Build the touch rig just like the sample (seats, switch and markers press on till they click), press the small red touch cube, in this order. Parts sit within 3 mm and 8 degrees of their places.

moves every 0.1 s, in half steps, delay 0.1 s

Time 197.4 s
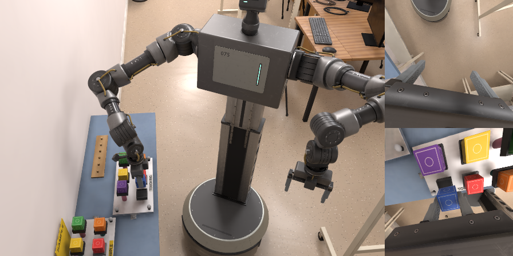C545 R450815483508600494489506599039e414725535 L600753427500600500593500463110e653662446

R499530498
R499518503
R501510502
hold
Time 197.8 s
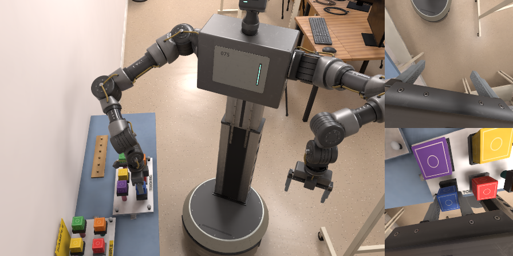C545 R450821481507600494489507599039e417728533 L599753427500600500593500463110e653662446

R500502500
hold
hold
hold
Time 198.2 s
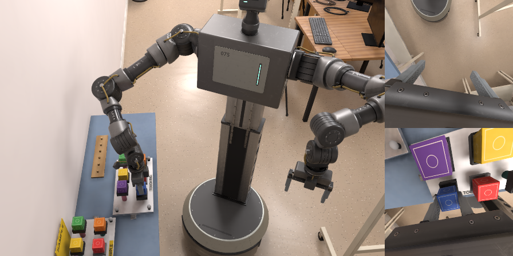C545 R450822480507600494489507599039e417729533 L599753427500600500593500463110e653662446

hold
R501506502
R501514502
R501516502
R498512501
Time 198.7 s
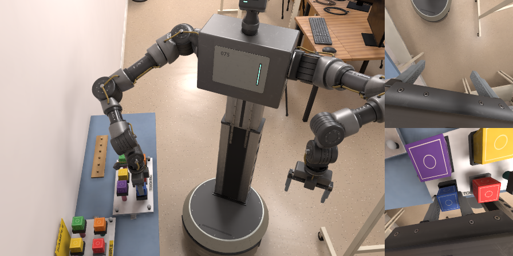C545 R450824481507600494489507599039e417730533 L600753427500600500593500463110e653662446

R495508503
R494504505501498502500
R497504503505500506500
R499506503509500509500
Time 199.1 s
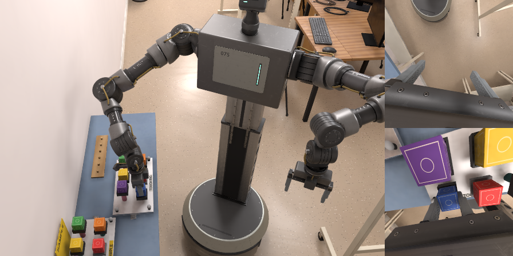C545 R449826481507600494488507599039e418731533 L599753427500600500593500463110e653662446

R501508502509500511500
R503508501506500508500
R503506501
R500502500501500502500
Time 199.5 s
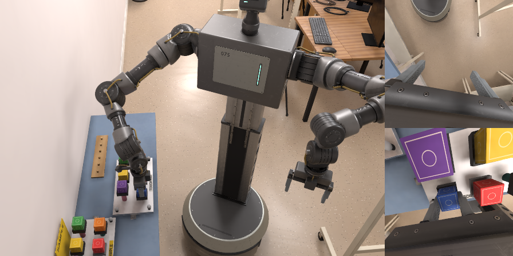C545 R450827481501600499488501599039e421731528 L600753427500600500593500463110e653662446

hold
hold
hold
R500500500500500500514
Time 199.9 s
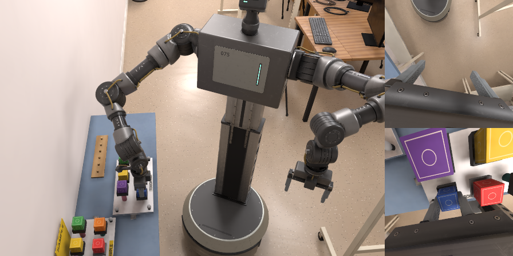C545 R450827481500600499489501599039e421732528 L600753427500600500593500463110e653662446

R500500500500500500513
hold
hold
R500490500
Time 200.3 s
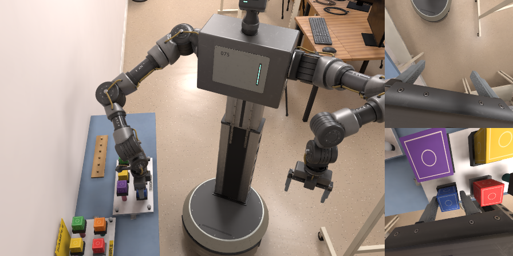C545 R450827481500600500489500599052e421732528 L599753427500600500593500463110e653662446

R500474500
R499450503
R498430510e476448500
R497430532e467432509
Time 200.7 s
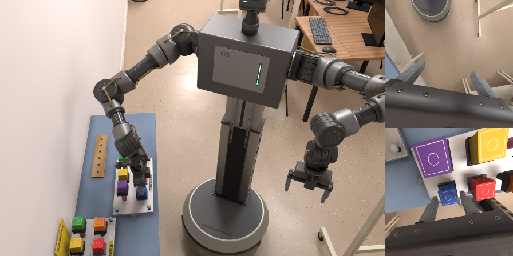C545 R450820481500600499489501599052e420729528 L599753427500600500593500463110e653662446

R493448565502498499500e460440532
R491476586502498499460e459466554
R490500588502498499460
R491518566500500500460
